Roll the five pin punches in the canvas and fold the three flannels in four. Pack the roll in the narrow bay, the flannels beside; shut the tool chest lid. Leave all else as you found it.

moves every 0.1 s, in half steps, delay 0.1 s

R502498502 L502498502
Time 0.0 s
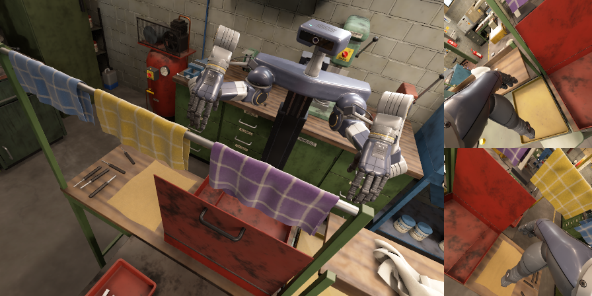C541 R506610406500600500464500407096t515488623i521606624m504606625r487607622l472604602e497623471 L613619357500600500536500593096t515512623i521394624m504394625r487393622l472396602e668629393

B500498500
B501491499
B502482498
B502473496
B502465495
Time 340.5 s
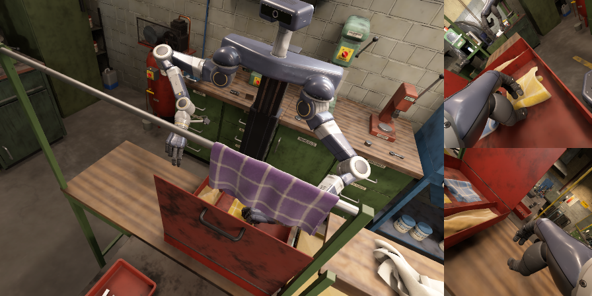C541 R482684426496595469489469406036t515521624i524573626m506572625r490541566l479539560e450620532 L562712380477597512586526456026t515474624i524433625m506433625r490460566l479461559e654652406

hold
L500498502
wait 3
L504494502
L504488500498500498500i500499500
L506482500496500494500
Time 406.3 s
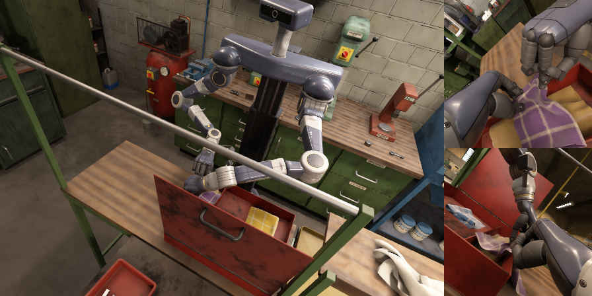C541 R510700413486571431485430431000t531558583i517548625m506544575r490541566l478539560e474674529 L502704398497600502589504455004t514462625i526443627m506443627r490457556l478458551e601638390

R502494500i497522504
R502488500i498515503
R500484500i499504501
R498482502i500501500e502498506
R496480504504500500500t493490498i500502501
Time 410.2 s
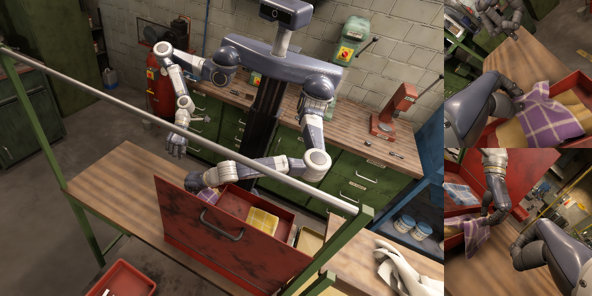C541 R482682427496594466489466407000t531554583i519536619m506544575r490541566l478539560e450617533 L502698398497600502589503455001t514461625i525445627m506444626r490457556l478458551e602635389

L514476495t503477491
L514468495t503483494i497510496m500509496
L512464496t502488496i497507497m500507497
L512462498e508474494
L512458498
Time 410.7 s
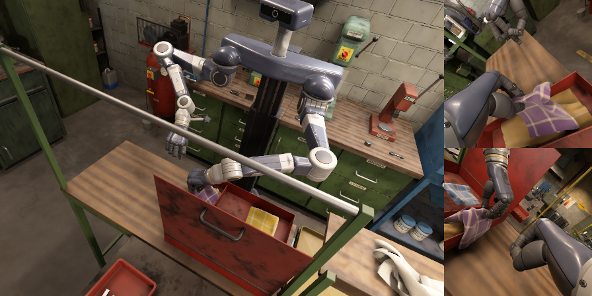C541 R482682427496594466489466407000t531554583i519536619m506544575r490541566l478539560e450617533 L505690397497600502589503455000t514461625i524447626m506445626r490457556l478458551e605630388

L510452498
L508450498
L506448500
L504450502e500472498
L502452502e496470498
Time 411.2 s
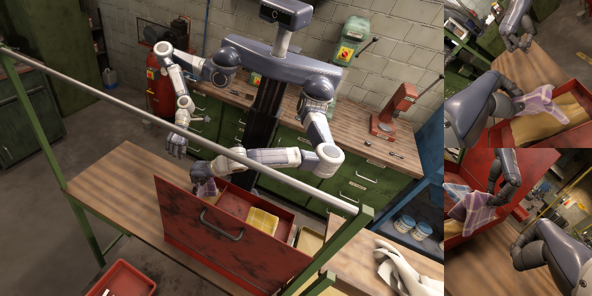C541 R482682427496594466489466407000t531554583i519536619m506544575r490541566l478539560e450617533 L507677396497600502589503455000t514461625i524447626m506445626r490457556l478458551e607623387

L502462500
L502472502
L502484502
hold
hold
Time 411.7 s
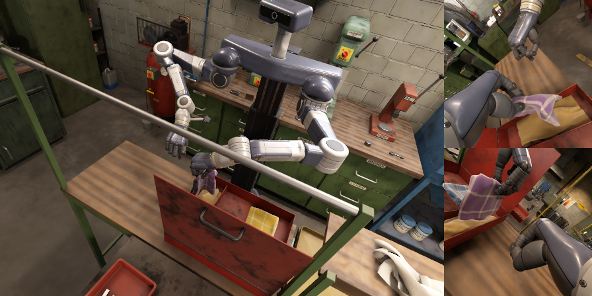C541 R482682427496594466489466407000t531554583i519536619m506544575r490541566l478539560e450616533 L506670396497600502589503455000t514461625i524447626m506445626r490457556l478458551e607620387

hold
hold
hold
hold
hold
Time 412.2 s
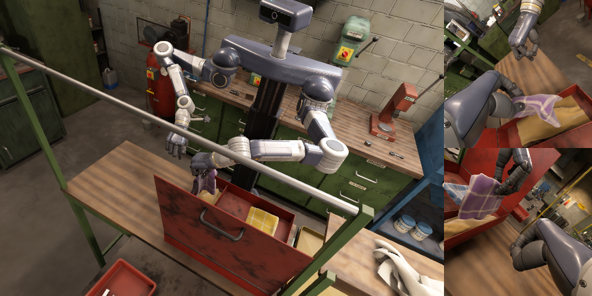C541 R482682427496594466489466407000t531554583i519536619m506544575r490541566l478539560e450616533 L506670396497600502589503455000t514461625i524447626m506445626r490457556l478458551e607620387

hold
hold
hold
hold
hold
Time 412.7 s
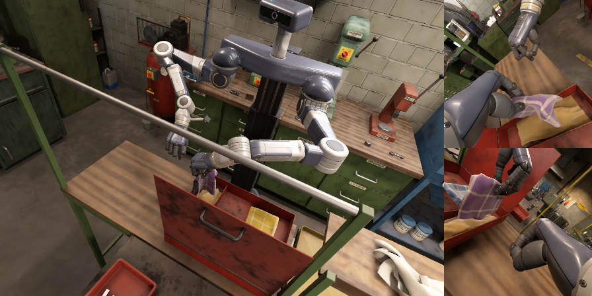C541 R482682427496594466489466407000t531554583i519536619m506544575r490541566l478539560e450616533 L506670396497600502589503455000t514461625i524447626m506445626r490457556l478458551e607620387

hold
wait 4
L520500495
L542502490498500498500
L565504483498500496500
L579506479498500496500e564498500
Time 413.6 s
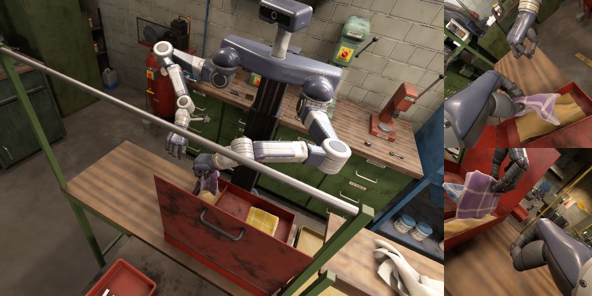C541 R482682427496594466489466407000t531554583i519536619m506544575r490541566l478539560e450616533 L514670394499600501589501455000t514461625i524447626m506445626r490457556l478458551e614621386

L585508479498500496500e568496503
L585508481498500494500e568500507
L585510481498500494500t502487496e566502511
L583508479498500494500t503484495i498509497m500508496e565502514
L579510479498500494500t502487496i498508498e557502514
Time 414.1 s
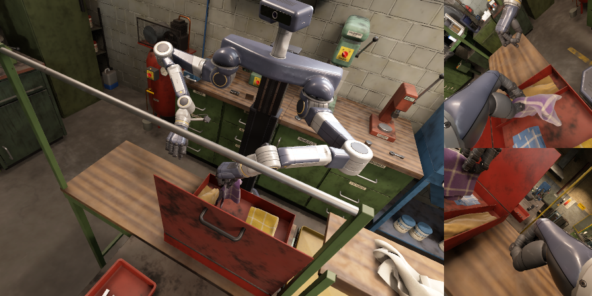C541 R482682427496594466489466407000t531554583i519536619m506544575r490541566l478539560e450617533 L535673388502600498589497455000t514461625i524447626m506445626r490457556l478458551e634620389

L573512479498500492500i498508497e549500514
L571514477498500492500i498508497m499507497e543500514
L571514477496500492500e543500516
L571514477496500492500e541500518
L569516475498500492500e537500519
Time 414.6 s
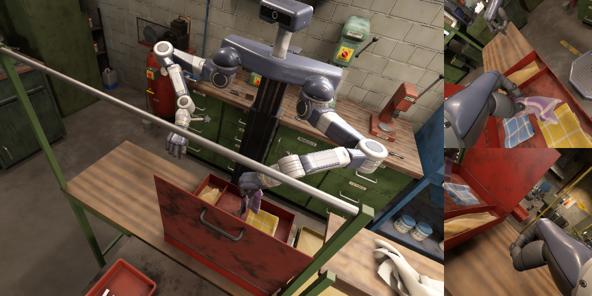C541 R482682427496594466489466407000t531554583i519536619m506544575r490541566l478539560e450616533 L555676381509600495589490455000t514461625i525447626m507445626r490457556l478458551e647620393

L569520475498502492500e533502517
L561522480496500492500e529504515
L536526491e514508509
L508528500
L494528504
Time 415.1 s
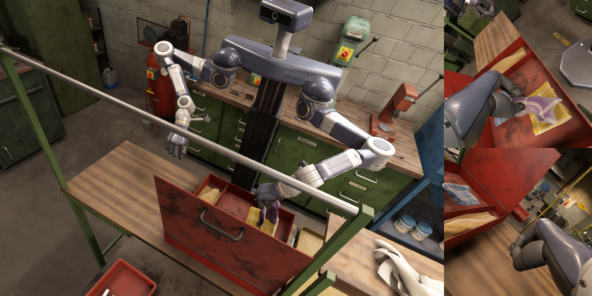C541 R482682427496594466489466407000t531554583i519536619m506544575r490541566l478539560e450616533 L569683376514599493588484455000t514461625i525447626m507445626r490457556l478458551e653622397

L486528509
L478526513
L475524517
L471522519e478508489
L469522519e473506487
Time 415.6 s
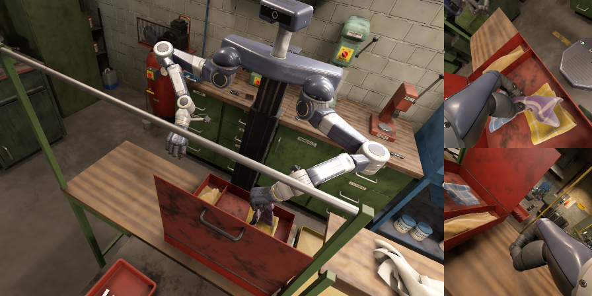C541 R482682427496594466489466407000t531554583i519536619m506544575r490541566l478539560e450616533 L564690379514599493588484456000t514461625i525447626m507445626r490457556l478458551e649626395

L467522519e473508487
L467522517
L469522517
L471524517500500502500
L473526517500500504500
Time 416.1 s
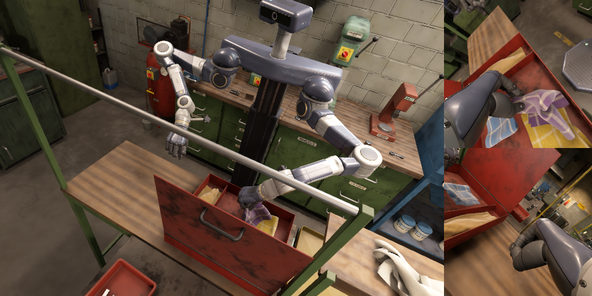C541 R482682427496594466489466407000t531554583i519536619m506544575r490541566l478539560e450616533 L555697383514599493588484455000t514461625i525447626m507445626r490457556l478458551e642629392

L473526515
L473526515500502502500e474514493
L473526517502500504500e474514495
L475526517
L477524515500500504500
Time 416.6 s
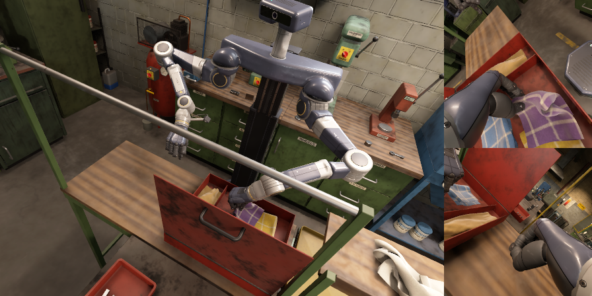C541 R482682427496594466489466407000t531554583i519536619m506544575r490541566l478539560e450617533 L547704387512599494588487455000t514461625i525447626m507445626r490457556l478458551e636634390

L480520513502500504500
L482516511502500504500
L482516511502500506500
L484516511
L488512508500500504500
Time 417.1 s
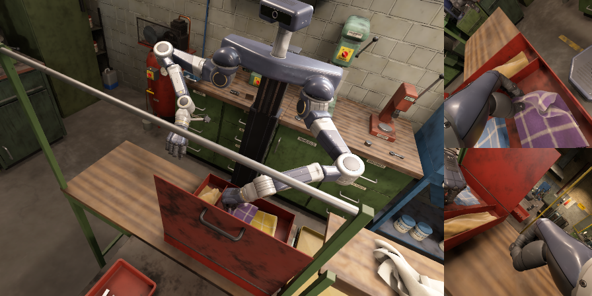C541 R482682427496594466489466407000t531554583i519536619m506544575r490541566l478539560e450617533 L541710391508600496589491455001t514461625i525447626m507445626r490457556l478458551e632639391

L492508506
L496504504500500502500
hold
hold
L502496500t502487496
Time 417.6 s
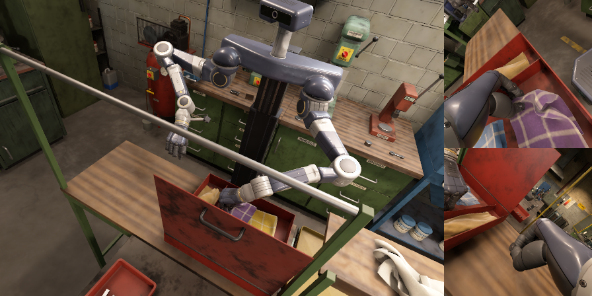C541 R482682427496594466489466407000t531554583i519536619m506544575r490541566l478539560e450617533 L539712392507600496589492455001t514461625i525447626m507444627r490457556l478458551e632640391

L504494500t502491497i498505498m499505497r500501502l500501501
L504494500t501500498i499496499m500498498r500502506l501501503
L506492500t501500499i499498499m500500499r501503507l501503506
L506490500t501510499i499489499m500491499r500501507l501502507
L504492502t501512500i499489499m500490500
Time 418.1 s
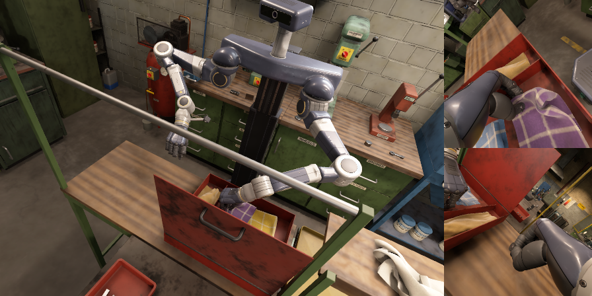C541 R482682427496594466489466407000t531554583i519536619m506544575r490541566l478539560e450617533 L540710391506600496589492455004t515462624i524444625m507443625r490460562l479461556e633640391

L502494502t500509500i500492500m500493500r500499503
Lt500503500i500498500l500500501
Lr500500501
Lt500499500i500501500
hold
L500494502
L500488502502498502500i500499500e500490496
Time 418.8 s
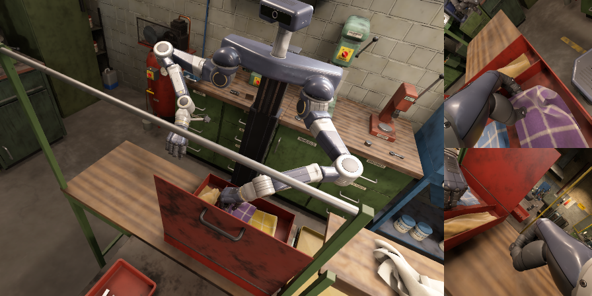C541 R482682427496594466489466407000t531554583i519536619m506544575r490541566l478539560e450617533 L540709391507600496589493455021t515471624i523435625m507435625r490460566l479461559e633639391

L500480502e502488496
L502476502500496502500t500501500m500499500
L502472502500494502500
L504470502502490502500t500503500i500498500m500497500
L506462504502482506500
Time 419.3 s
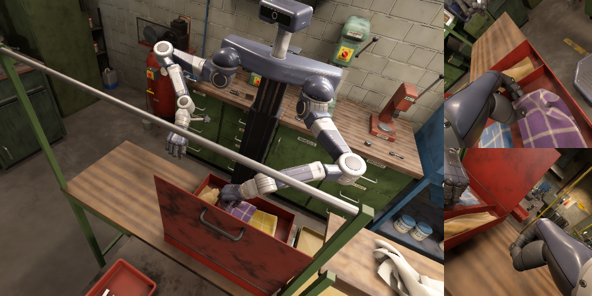C541 R482682427496594466489466407000t531554583i519536619m506544575r490541566l478539560e450616533 L539703391505600498591495458023t515472624i523434625m507434625r490460566l479461559e635636391

L510456504502472508500t500503500i500497500m500497500e534474507
L512454502502468508500e536466507
L514454499500468506500t500503500i500497500m500498500
L516452499500468506500
L516448499500468506500t500503500i500497500m500498500
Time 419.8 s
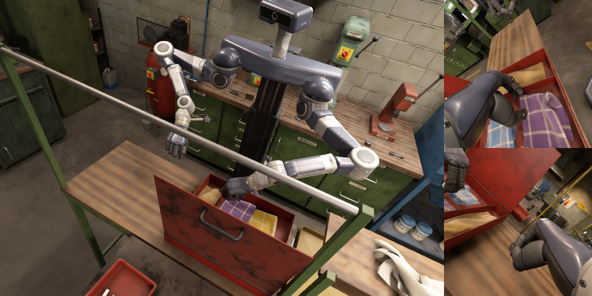C541 R482682427496594466489466407000t531554583i519536619m506544575r490541566l478539560e450616533 L542691391499600499599501484031t515476624i523430625m507430625r490460566l479461559e645627393

L518448497500468506500
L518452497500470506500m500498500e531456515
L514460499500474506500
L510472502500482504500
L506486502500490502500
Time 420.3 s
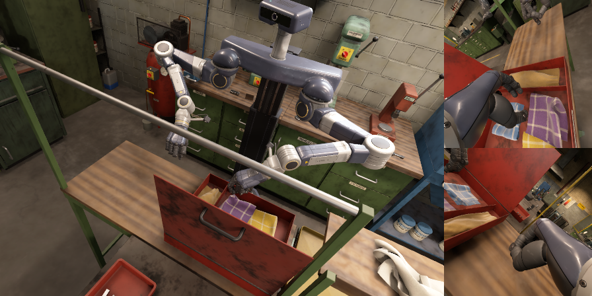C541 R482682427496594466489466407000t531554583i519536619m506544575r490541566l478539560e450616533 L546679391494600499599507512036t515478624i524428625m507428625r490460566l479461559e652617396

hold
hold
hold
hold
L500514510t500498500m500501500e492498494
L499532518502496498500t501490499i500504500m499505499r500500498l500499499
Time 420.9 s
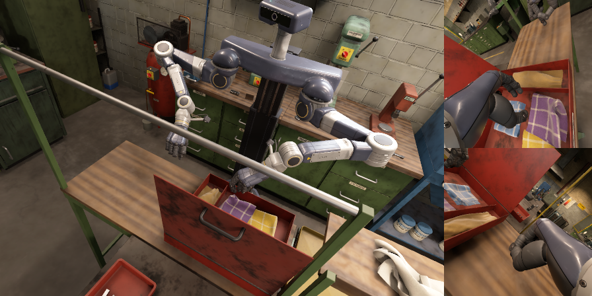C541 R482682427496594466489466407000t531554583i519536619m506544575r490541566l478539560e450616533 L546678391493600499599507514036t515478624i524428625m507427625r490460566l479461559e652616396

L495554530502494496500t500496500m500505500r501500500l500499500
L491570538500492496500t500494500i500508500m500508500r500500501l500500501
L492572540500492496500t500499501i500504500m500504500r500500501
L495570538500492496500t500498501i500504500m500505500e478560493
L497558530500494496500t500497500i500504500m500505500e482552497
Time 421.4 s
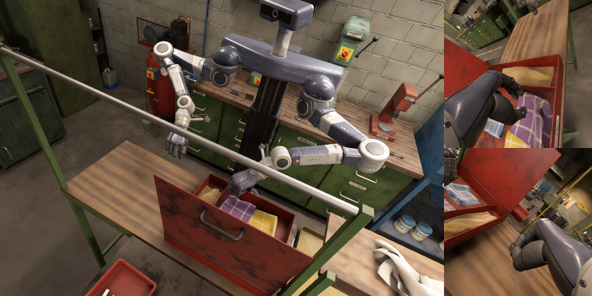C541 R482682427496594466489466407000t531554583i519536619m506544575r490541566l478539560e450617533 L544695399497600500598503520021t515471624i524435625m506436625r490460566l479461560e647627394

L499544518t500496500i500504500e488542500
L498536510t500495500i500504500m500504500e492532502
L500532508t500498500i500501500m500501500l500500499
L502526504t501489497i499506499m500506498r500500498l500500498
L502522504t500499500i500502500m500501500r499500500l501500500
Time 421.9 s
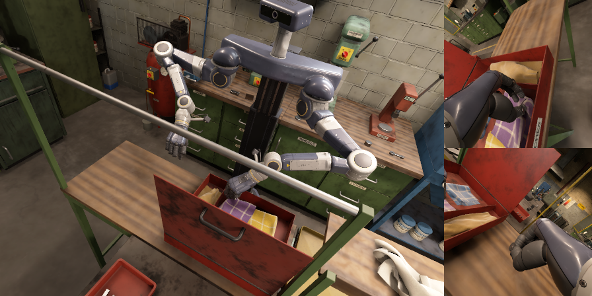C541 R482682427496594466489466407000t531554583i519536619m506544575r490541566l478539560e450616533 L544707403498600500597502522010t515466624i524440625m506441625r490460566l479461560e645636394

L500518504t500494498i500503499m500503499r500500499l501500500
L502518504t499504501i501499500m500497501r500500501l500500501
L502516504i500499501m500498501
L502512502
hold
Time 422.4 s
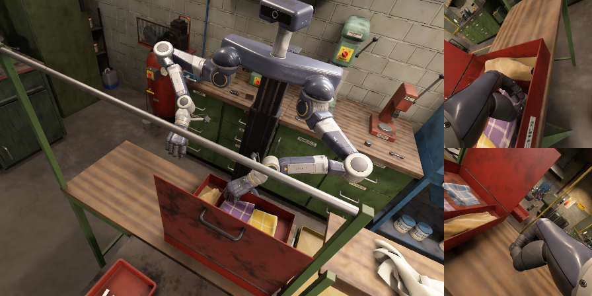C541 R482682427496594466489466407000t531554583i519536619m506544575r490541566l478539560e450617533 L544712404498600500597502522007t515464624i524442625m506442625r490460566l479461560e645640395

hold
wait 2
L502494502i501500499
L502486500
L502476500
L502468498t500501501i500498501m500498500
